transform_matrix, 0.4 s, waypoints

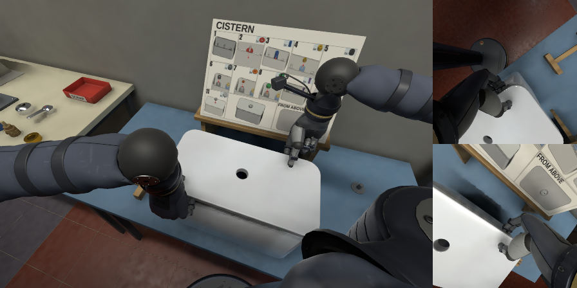R 305 -337 252, -46 48 -75, 54 -51 -67, 21, tips 15 32 122, 24 69 126, 9 67 126, -10 43 56, -22 42 51. L 360 -52 256, 53 -48 -70, 47 -52 71, 23, tips 14 -29 123, 18 -67 125, 3 -66 126, -13 -70 122, -29 -65 109. Base. Head -26 49. Camera 123 -35 668, 58 -28 -76, -44 -90 0
right matrix: 0.703 0.543 -0.460 0.305 0.711 -0.511 0.483 -0.337 0.027 -0.666 -0.745 0.252; gripper: 0.021; thumb: 0.015 0.032 0.122; index: 0.024 0.069 0.126; middle: 0.009 0.067 0.126; ring: -0.010 0.043 0.056; little: -0.022 0.042 0.051
left matrix: 0.707 0.474 0.525 0.360 0.706 -0.519 -0.482 -0.052 0.044 0.711 -0.701 0.256; gripper: 0.023; thumb: 0.014 -0.029 0.123; index: 0.018 -0.067 0.125; middle: 0.003 -0.066 0.126; ring: -0.013 -0.070 0.122; little: -0.029 -0.065 0.109
base: 0.000 0.000 0.000
head: -0.452 0.861

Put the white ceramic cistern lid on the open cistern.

right matrix: 0.707 0.543 -0.453 0.304 0.707 -0.524 0.475 -0.336 0.020 -0.656 -0.754 0.247; gripper: 0.006; thumb: 0.020 0.063 0.109; index: 0.020 0.042 0.116; middle: 0.005 0.044 0.113; ring: -0.011 0.043 0.055
left matrix: 0.707 0.504 0.496 0.358 0.707 -0.527 -0.473 -0.051 0.023 0.685 -0.728 0.247; gripper: 0.008; thumb: 0.021 -0.065 0.107; index: 0.020 -0.041 0.115; middle: 0.004 -0.051 0.119; ring: -0.012 -0.059 0.119; little: -0.027 -0.063 0.109
head: -0.449 0.861
